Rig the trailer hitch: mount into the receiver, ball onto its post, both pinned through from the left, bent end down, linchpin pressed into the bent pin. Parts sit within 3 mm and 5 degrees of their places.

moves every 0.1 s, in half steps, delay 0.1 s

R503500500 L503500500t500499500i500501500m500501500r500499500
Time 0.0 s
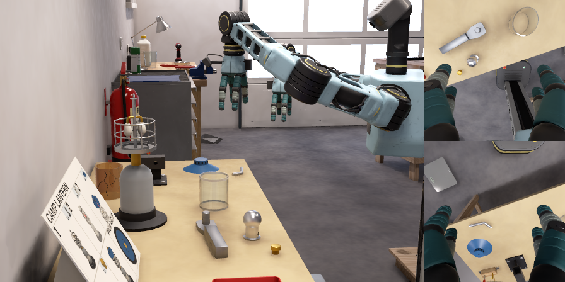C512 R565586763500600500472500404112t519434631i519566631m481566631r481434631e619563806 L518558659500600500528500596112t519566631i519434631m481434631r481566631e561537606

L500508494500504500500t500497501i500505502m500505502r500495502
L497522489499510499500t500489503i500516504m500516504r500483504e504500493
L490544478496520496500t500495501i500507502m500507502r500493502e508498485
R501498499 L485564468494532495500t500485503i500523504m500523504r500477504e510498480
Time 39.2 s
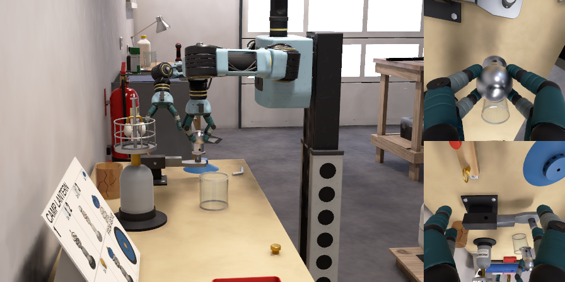C512 R455604801503591458600500508112t519434631i519566631m481566631r481434631e517551868 L491601740500600498597500524030t519523630i519477631m481478631r481522630e495530664

L500502610501522501500i501541475m501539476r501461477
L503500596501520501500i501541475m501539476r501461477
L503500578501516501500i501541476m501539477r501461478
L501498549i501541476m501539477r501461477
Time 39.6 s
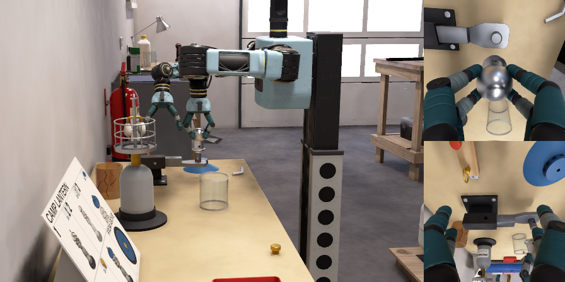C512 R455604801503591458600500508112t519434631i519566631m481566631r481434631e517551868 L490602756500600497599501512030t519523630i519477631m481479631r481522630e490531681

Li501541476m502539477r502461477
L500496508i502541476m502539477r502461477
Li502541476m502539477r502461477
Li502541476m502539477r502461477
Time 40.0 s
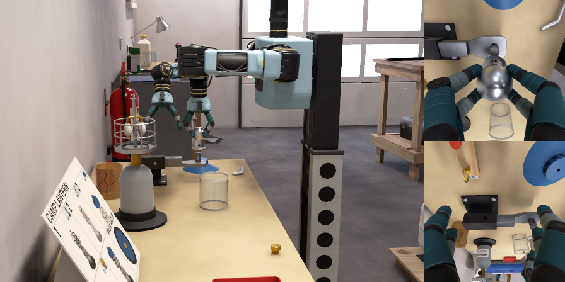C512 R455603801503591458600500508112t519434631i519566631m481566631r481434631e517551868 L490602761499600498600501509030t519523630i519477631m481479631r481522630e489532687

Li502541476m502539477r502461477
Li502541476m502539477r502461477
Li502541476m502539477r502461477
L503494497i502541476m502539477r502461477
L503494494i502541476m502539477r502461478
Li502541476m502539477r502461478
Li502541476m502539477r502461477
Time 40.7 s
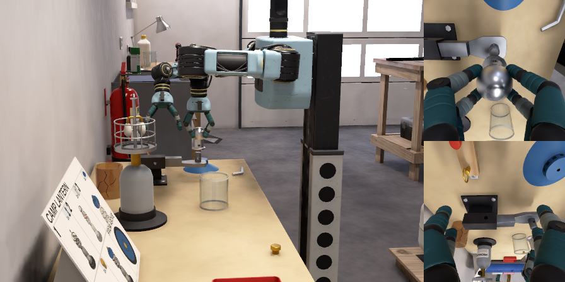C512 R455604801503591458600500508112t519434631i519566631m481566631r481434631e517551868 L490602761499600498600501509030t519523630i519477631m481479631r481522630e489532687

Li502541476m502539477r502461477
Li502541476m502539477r502461478
Li502541476m502539477r502461478
Li502541476m502539477r502461478
L503498503i502541475m502539477r502461477
L502502507i502541475m502539477r502461477
L502508515503498500500i502541475m502539477r502461477
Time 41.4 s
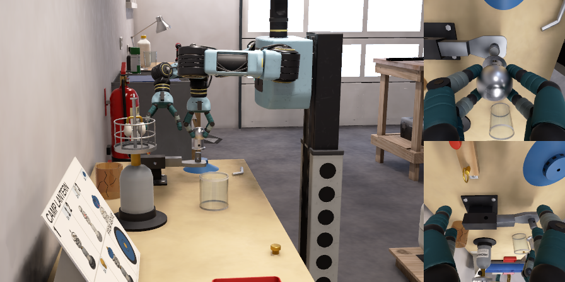C512 R455604801503591458600500508112t519434631i519566631m481566631r481434631e517551868 L490602761499600498600501509030t519523630i519477631m481479631r481522630e489532687

L500512524i502541475m502539477r502461477
L499514528i502541475m502539477r502461477
L500512527501498501500i502541475m502539477r502461477
L501506520i502541475m502539477r502461477
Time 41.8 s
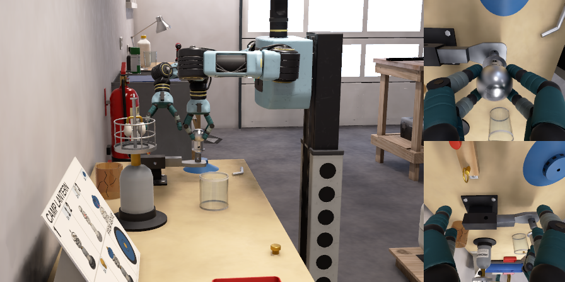C512 R455604801503591458600500508112t519434631i519566631m481566631r481434631e517551868 L490605765500600499600501510030t519523630i519477631m481479631r481522630e489534690

Li502541475m502539477r502461477
L502498504i502541475m502539477r502461477
L503496500501500501500i502541475m502539477r502461477
Li502541475m502539477r502461477
Li502541475m502539477r502461477
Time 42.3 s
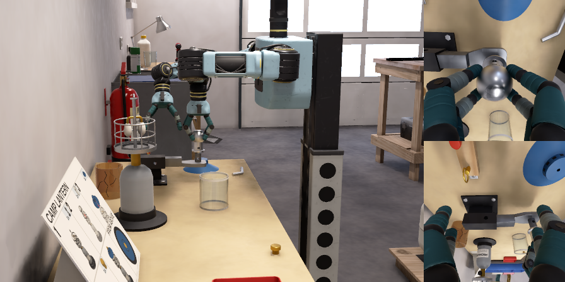C512 R455603801503591458600500508112t519434631i519566631m481566631r481434631e517551868 L490606767499600499599501510030t519523630i519477631m481479631r481522630e489535692

Li502541475m502539477r502461477
L501496499i502541475m502539477r502461477
L500498497i502541475m502539477r502461477
L500502497503500500500i502541475m502539477r502461477
L500504497i502541475m502539477r502461477
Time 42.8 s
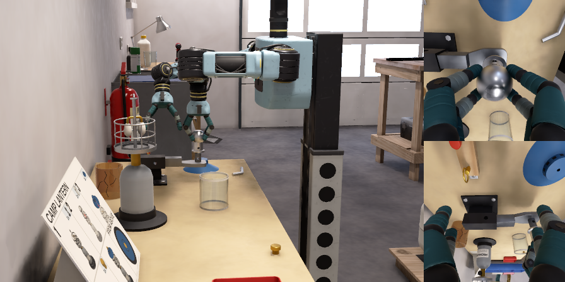C512 R455604801503591458600500508112t519434631i519566631m481566631r481434631e517551868 L490606767499600499599501510030t519523630i519477631m481479631r481522630e489535692

L500504497i502541475m502539477r502461477
L500506497i502541475m502539477r502461477
L503506497i502541475m502539477r502461477
L503508497i502541475m502539477r502461477
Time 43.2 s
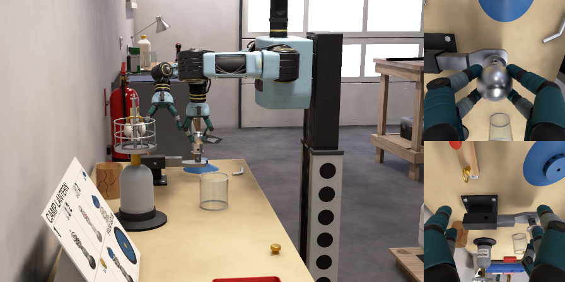C512 R455604801503591458600500508112t519434631i519566631m481566631r481434631e517551868 L489608767499600501599501510030t519523630i519477631m481479631r481522630e489535692

L503510497i502541475m502539477r502461478
L501514499i502541475m502539477r502461477
L503516497i502541475m502539477r502461477
L504518498i502541475m502539477r502461477
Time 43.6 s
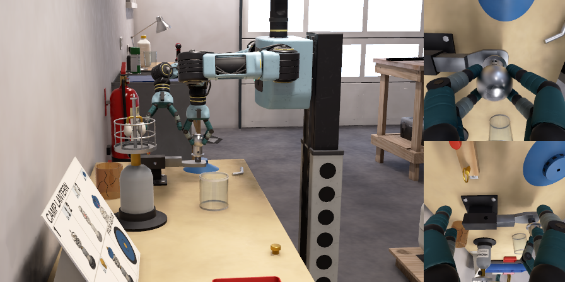C512 R455604801503591458600500508112t519434631i519566631m481566631r481434631e517551868 L489610767499600500599501510030t519523630i519477631m481479631r481522630e489537692

L503518497i502541475m502539477r502461477
L501516499i502541475m502539477r502461477
L501514499i502541475m503539477r503461477
L501510499i502541475m503539477r503461478
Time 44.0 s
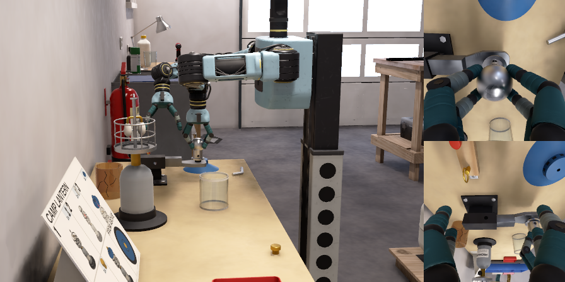C512 R455604801503591458600500508112t519434631i519566631m481566631r481434631e517551868 L489614767499600500599501510030t519523630i519477631m481479631r481522630e489538692

L503506497i502541475m503539477r503461478
Li502541475m503539477r503461478
Li503541475m503539477r503461477
Li503541475m503539477r503461477
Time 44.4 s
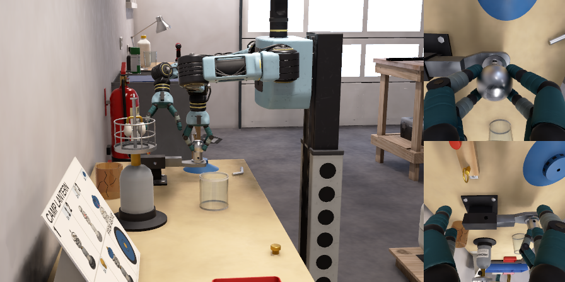C512 R455604801503591458600500508112t519434631i519566631m481566631r481434631e517551868 L489615766499600501599501510030t519523630i519477631m481479631r481522630e489539693

Li503541475m503539477r503461477
Li503541475m503539477r503461478
Li503541475m503539477r503461478
L501496499i503541475m503539477r503461477
L501498499i503541475m503539477r503461477
L503500500i503541475m503539477r503461478
L504502498i503541475m503539477r503461478
L504502498i503541475m503539477r503461478
Li503541475m503539477r503461478
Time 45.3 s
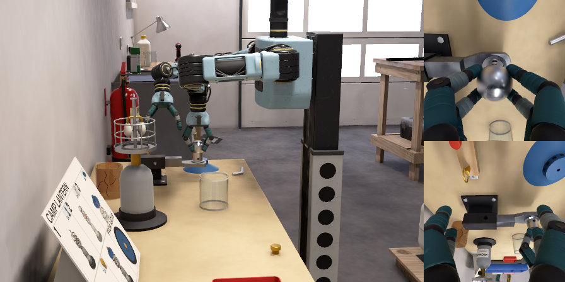C512 R455604801503591458600500508112t519434631i519566631m481566631r481434631e517551868 L489616767499600501599501510030t519523630i519477631m481479631r481522630e489540693

Li503541475m503539477r503461478
Li503541475m503539477r503461478
Li503541475m503539477r503461478
Li503541475m503539477r503461478
Li503541475m503539477r503461478
Li503541475m503539477r503461478
Li503541475m503539477r503461478
L503504497t499486496i502523491m502522492r502478492
Lt500501500i500501500m500501500r500501500
Lt500502500i500498500m500498500r500502500
L503502497t500504500i500497500m500496500r500504500
Lt499510500i500490500m500488500r500511500
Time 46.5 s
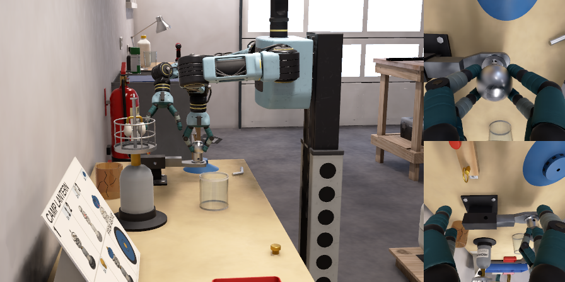C512 R455603801503591458600500508112t519434631i519566631m481566631r481434631e517551868 L490616767499600501599501510034t520525630i519474631m481476631r481524631e489540693

Lt499517501i500484500m500482500r500518500
Lt499513501i500486500m500486500r500514500
Lt500506500i500493500m500493500r500508500
Lr500502500
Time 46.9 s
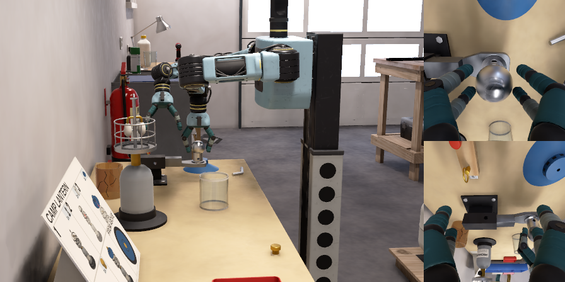C512 R455603801503591458600500508112t519434631i519566631m481566631r481434631e517551868 L490617766499600501599501510062t519540631i519461631m481462631r481538631e489540693

Lt500499500
Li500501500
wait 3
R507500498501494501500t500503501i500496501m500496501r500504501 L503482497
R514500499503488503500t500509503i500487504m500487504r500513504 L501464499
R523502499506480503500t500504501i500494502m500494502r500507502 L501440499
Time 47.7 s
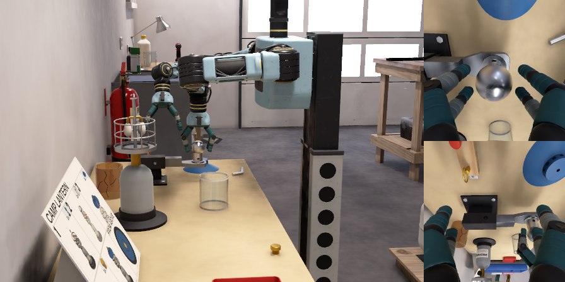C512 R455604801503591458600500509112t519436632i519564632m481564632r481436632e517551868 L490616766499600501599501510063t519540631i519460631m481460631r481540631e489540693

R528502498507472504500t500512503i500480504m500480504r500520504 L501428499500502500500
R532504497509466505500t500499500i500499500m500499500r500501500 L503434494497508500500
R537504495509464505500t500509502i500485502m500485502r500515502 L502450486494516500500
R537504495509464505500t500496497i500508496m500508496r500492496 L503468470493524499500
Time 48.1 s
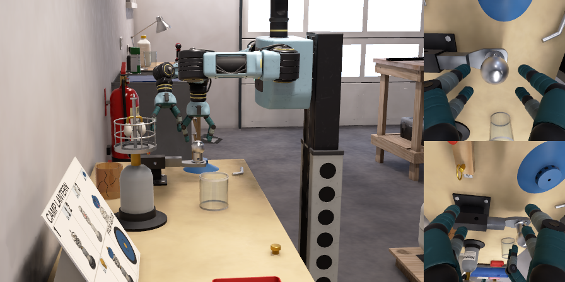C512 R459604801507592462597502523092t519443634i519552635m481552635r481449635e517551868 L490606766499600500600501508063t519540631i519460631m481460631r481540631e489535691

R539504495509464505500 L502476456493528499500
R538506494509464505500t500496497i500509496m500509496r500491496 L500482443492532500500
R538506494509464505500t500501499i500502498m500502498r500498498 L498486436492532500500
R538508494509464505500r500500499 L498490436492532500500
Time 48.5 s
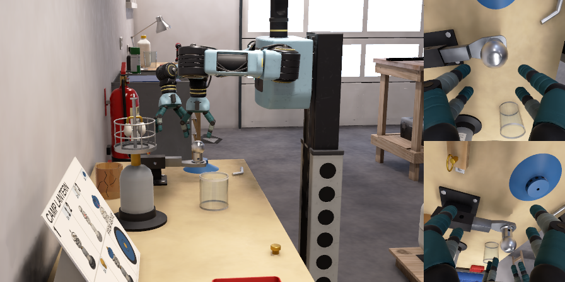C512 R465605801511594468591504542099t519442631i519557632m481557632r481443632e517551868 L489602760498600497600501493063t519540631i519460631m481460631r481540631e489532687

R539508492509464505500t500508502i500488502m500488502r500512502 L498494439490532499500t500502500i500498500m500498500r500502500
R538510491509464505500t500503500i500497500m500497500r500503500 L499496451492532500500
R539510489510464504500t500507500i500488501m500488501r500512501 L501498463492534500500t500503500i500497500m500497500r500503500
R539512489510462504500t500500499i500501499m500501499r500499499 L500498473493534505500
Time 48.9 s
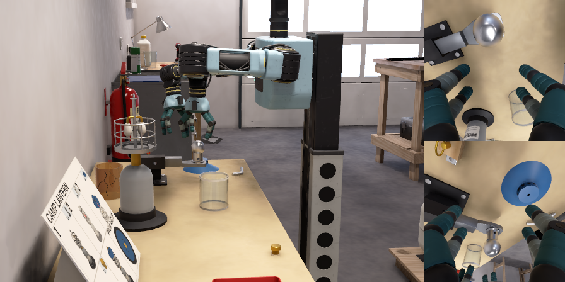C512 R470607800514596475581504558087t519447632i519551632m481551632r481449632e517551868 L489601751497600493597501476066t519541631i519459631m481459631r481541631e490530681

R542512489510462504500t500505500i500491500m500491500r500510500 L499498480493534505500t500504500i500496500m500496500r500504500
R542512489509462505500t500499499i500504499m500504499r500496499 L498500482495532506500t500503500i500497500r500503500
R545510489509464505500i500504499m500504499 L498500482495532506500t500504500i500496500m500496500r500504500
R545510489509464505500 L498500482496532504500
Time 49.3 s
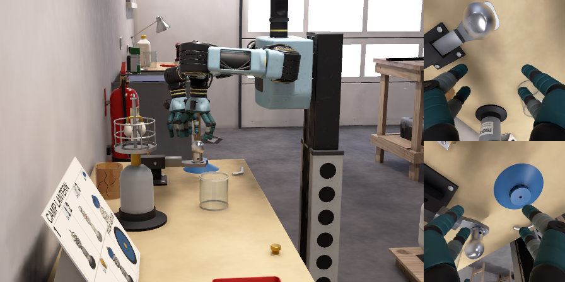C512 R477609798515597483568502574081t519450631i519547632m481547632r481453632e516552867 L488601748493599490591502459073t519545631i519456631m481455631r481545631e491529679

R545510489509464505500 L498498482496534504500t500503500i500496500m500496500r500504500
R543512488507464507500 L499500483496534504500
R543514488506464505500 L499502483495534506500t500503500i500496500m500496500r500504500
R546516488503464505500 L498502485496532507500
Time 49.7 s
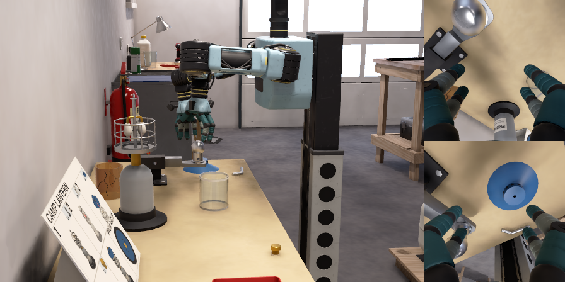C512 R483611797515598490552501585086t519449631i519551631m481551631r481449631e516553867 L488601745489599490582503443080t519548631i519452631m481452631r481548631e491528677

R547516486503462505500 L499502486496532507500t500504500i500496500m500496500r500503500
R549518485500462506500 L498502487496534507500
R550518483500462506500 L498504487496534504500t500504500i500496500m500497500r500504500
R550520480500464506500e498504496 L497504489496534504500t500502500r500503500
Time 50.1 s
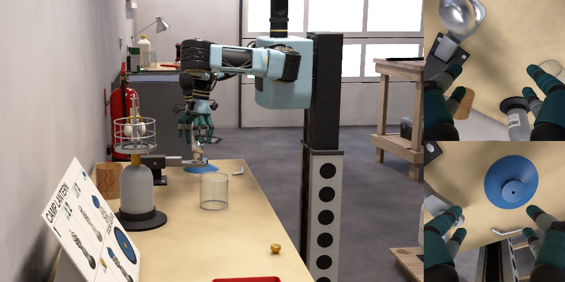C512 R490614795513599494534501594086t519449631i519551631m481551631r481449631e517554867 L487602743484598490571505430088t519552631i519448631m481448631r481551631e492527676

R550520480500464506500 L497504489496532504500t500503500i500497500m500496500r500504500
R550520477500464506500 L497504489495532506500
R551520476500462506500 L499506489495534506500t500503500i500497500m500496500r500504500
R550520475500462506500 L499506489496534507500i500497500
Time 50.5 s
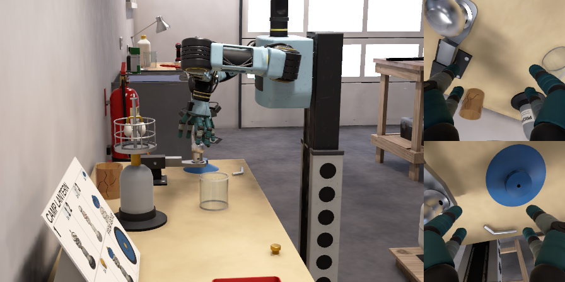C512 R497617792511599497515501599086t519449631i519551631m481551631r481449631e517555866 L486602742479597491557504418094t519555631i519445631m481445632r481555631e492526674

R550520475500462506500 L501506490497534506500t500502500r500502500
R550520475500462506500 L498506490497534506500
R548520473500464506500 L498508490495532506500
R548520473500464506500 L497510492495532506500
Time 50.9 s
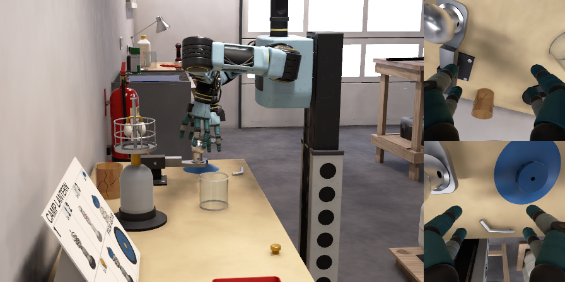C512 R505620789508600499495501600086t519449631i519551631m481551631r481449631e515558864 L485603741475597494541505409099t519557631i519443631m481443632r481557631e493525672

R547522472500464506500 L498512493495532506500
R547522475500462506500 L498512493496534504500
R544524475500462506500 L498514493496534504500
R541524475500462506500 L500514494497534506500
